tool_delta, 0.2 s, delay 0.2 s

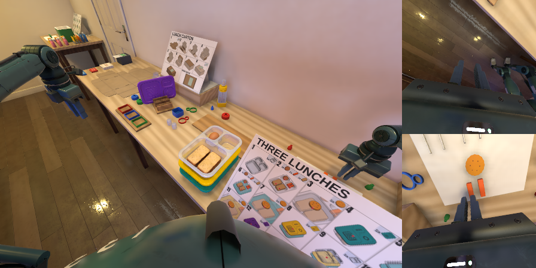R 539 508 294, 0 100 -1, -69 1 72, 8. L -473 358 474, -1 100 0, 92 0 -40, 25. Base. Head 6 45. Camera 577, 0 70 71, 100 0 0

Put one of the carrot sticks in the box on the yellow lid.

R500501500500500500516 L500500500 B500500500
